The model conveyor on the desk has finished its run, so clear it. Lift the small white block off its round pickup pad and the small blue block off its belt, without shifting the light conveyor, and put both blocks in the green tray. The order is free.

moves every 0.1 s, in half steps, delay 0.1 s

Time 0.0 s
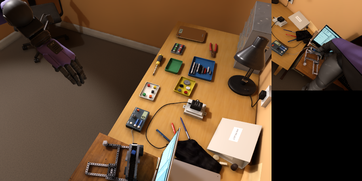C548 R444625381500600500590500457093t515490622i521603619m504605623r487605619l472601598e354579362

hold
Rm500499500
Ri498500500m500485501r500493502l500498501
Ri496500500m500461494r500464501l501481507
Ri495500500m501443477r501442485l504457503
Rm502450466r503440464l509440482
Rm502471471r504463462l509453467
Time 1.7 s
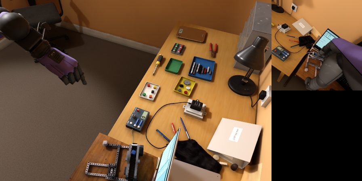C548 R448628375507599509594496466038t515509622i515587623m507536587r491531579l482532571e351590353

R525518460512480495500t500505500i500488500
R525518462508482497500t500504500i500487500
R527516462506484500500t500505500i500489500
R527516462504486500500t500506500i500495500
R527518460502486502500t500507500i500497500
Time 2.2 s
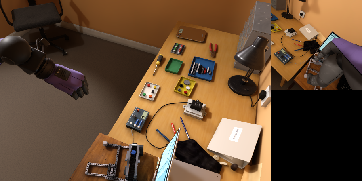C548 R455632365508598518598495481020t515518622i515569623m507536587r491531579l482532571e349601337

R527518460500486502500t500508500i500499500
R527518460500486502500t500502499i500495499m500500499r500500499
R527518460502488502500t501512496i502485497m500499497r500499496l501500498
R529518460502488502500t500504499i500497500m500500499r500500499l500501500
R529516460502486502500t501512497i501492498m500499498r500499497l501500498
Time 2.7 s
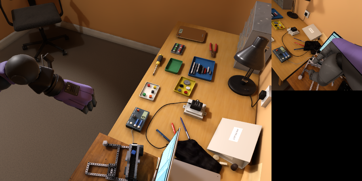C548 R462637355504598518600497492003t516529620i516558621m507536585r491531577l482532569e351603327

R527516462502486502500t501519494i502486495m500498496r500499496l502499496
R523514466504488504500t499496502i499508501m500500502r500500501l501500502
R522512472504490504500l500501502
R515508481l500501502
Rl500501502
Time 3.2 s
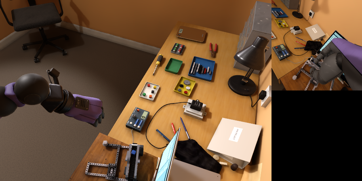C548 R468640346500598520600500503005t515531622i516564622m507536587r491531578l482532569e358598318

hold
R500498500500498500500
hold
hold
hold
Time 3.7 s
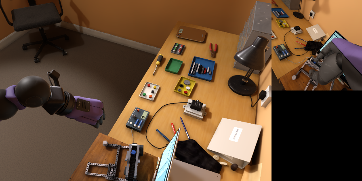C548 R468640346499598520600500504009t515528622i515566623m507536587r491531578l482532570e359598317

R500504500
R500512500e500512500
R500526500e500526500
R500536500e500540500
R500546500e500546500
R500554500e498548500
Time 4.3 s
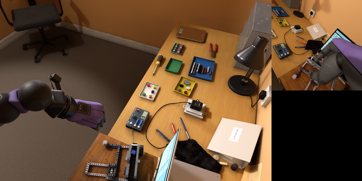C548 R468645346499598521600500504009t515528622i515566623m507536587r491531578l482532571e359602317

R500558500e498546500
R500550500e498544500
R500542500e500544500
R500540500e500544500
R500544500e500544500
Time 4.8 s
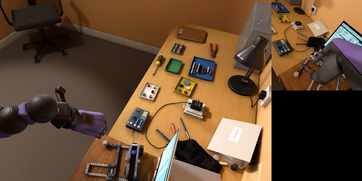C548 R468658346499598521600500504009t515528622i515566623m507536587r491531578l482532571e359614317

R500544500e500544500
R500544500e500544500
R500544500e500544500
R500542500e500544500
R500544500e500544500
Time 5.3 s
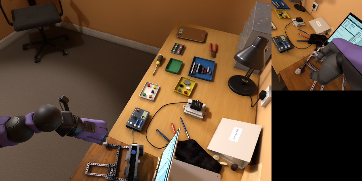C548 R468669346499598521600500504009t515528622i515566623m507536587r491531578l482532571e359625317

R500544500e500544500
R500542500e500544500
R500542500e500544500
R500540500e500544500
R500532500e500544500
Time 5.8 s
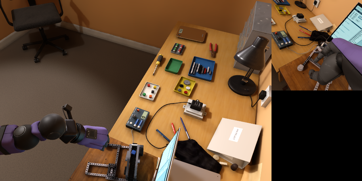C548 R468681346499598521600500504009t515528622i515566623m507536587r491531578l482532571e359637317

R500520500e500530500
hold
hold
hold
hold
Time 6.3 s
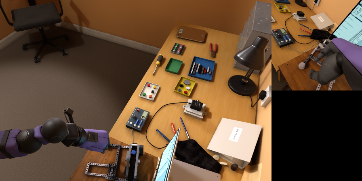C548 R468685346499598521600500504009t515528622i515566623m507536587r491531578l482532571e359643316

hold
R503512514
R508524527502502500500
R509530533
R508532527500502500500
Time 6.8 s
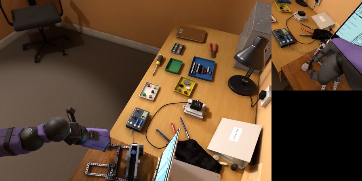C548 R469689349499598521600500503009t515528622i515566623m507536587r491531578l482532571e360642318

R506534520
R503532514
R502526504
R500524502
R500518500
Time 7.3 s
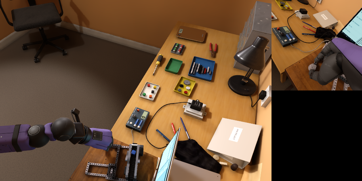C548 R470696353499598521600500503009t515528622i515566623m507536587r491531578l482532571e362639321

R498514500
R500508500
R500504500
hold
hold
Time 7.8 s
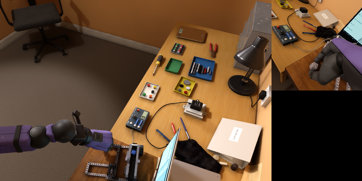C548 R470699353499598521600500503009t515528622i515566623m507536587r491531578l482532571e362639321

Rt501505500
Rt500506500i500499500
Rt500506500
Rt500505500
Rt500504500i500499500
Rt500504500i500499500
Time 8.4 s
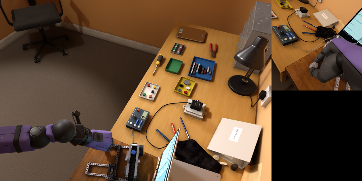C548 R470699353499598521600500503002t515534622i515566623m507536587r491531578l482532571e362639321

Rt500504500i500498500
Rt500500499i500502500
Rt500504498i500497500m500500499r500500499l501500499
Rt501509496i501492498m500499496r500499496l501499497
Rt501511496i502488498m500498496l502499496
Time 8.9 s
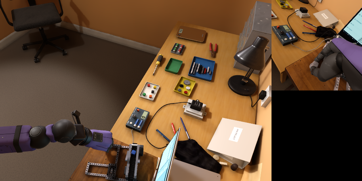C548 R470699353499598521600500503000t515537622i515566623m507536587r491531578l482532570e362639321

Rm500498496r500499496l502499496
Rm500498496r500499496l502500496
Rt501511496m500498496r500499496l501499496
Rm500499496r500499496l501499496
R500498500t502512495m500499496r500499496l501499496
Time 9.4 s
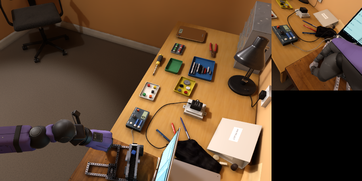C548 R470699353499598521600500503000t515538622i516564622m507533581r492530572l483531563e362639321

R500484500m500499496r500499496
R500468498m500499496r500499496l500500498
R503450492m500499496r500499496l500501498
R507438481500502500500m500499496r500500496
R515428461498512500500
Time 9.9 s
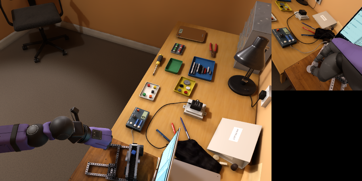C548 R470691352500598521600500502000t515538621i516564622m507532575r492528567l483530558e361640321

R519426440498522498500m500500497r500500497l500500499
R522428428498528498500
R524434422498528500500
R526438424500526500500t502511496m500501498r500501498
R524444428500524500500
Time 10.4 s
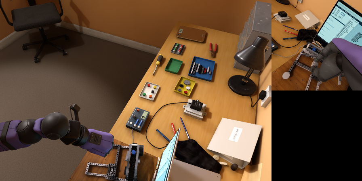C548 R475673336504598520598499482000t515538621i516564622m507532571r492528565l483531556e363639318

R519454438500520502500
R514466455500514502500
R510480473500508500500
R503494490
hold
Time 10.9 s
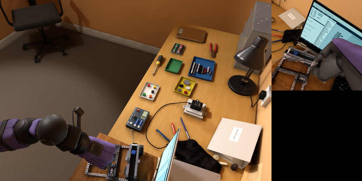C548 R479664324507598520595500470000t516538621i516564622m507533570r492529564l483531556e367634316

R500500500
hold
B500503500
B500508500
B500515500
B500521500
